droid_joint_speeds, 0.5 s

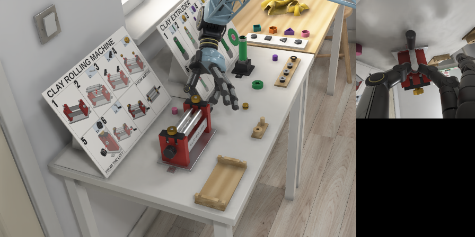R joints 20 71 -34 74 71 91 134, 723 -304 74, 15 74 -65, -89 39 24, 9, tips 0 -19 175, 30 95 176, 0 13 176, -30 95 176. Torso joints 530. Base. Camera 706 915 917, 7 -80 -59, -100 -1 -9

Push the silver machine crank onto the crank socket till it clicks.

[-0.01, -0.01, 0.00, 0.01, 0.00, -0.01, 0.00, 1.00, 0.000, 0.000, 0.000, 0.000, 0.000, 0.000, 0.000, 0.000, 0.000, 0.000, 0.000, 0.000, 0.000, 0.000, 0.000, 0.000]
